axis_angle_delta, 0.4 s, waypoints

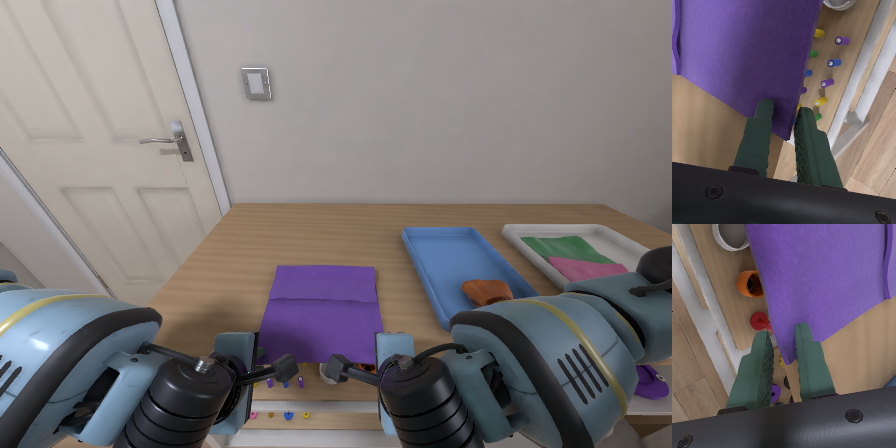R 455 -82 768, 61 2 -79, 79 0 61, 18. L 456 142 767, 61 -3 -79, -79 0 -61, 18. Base. Head 0 32. Camera 244 0 1192, 85 0 -53, 0 -100 0

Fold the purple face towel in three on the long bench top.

right position: 0.4 -0.1 0.4; rotation: -0.46 0.89 -0.05 0.4; gripper: 0.8
left position: 0.5 0.0 0.3; rotation: 0.66 0.75 0.02 0.6; gripper: 0.8
base: 0.0 0.0 0.0
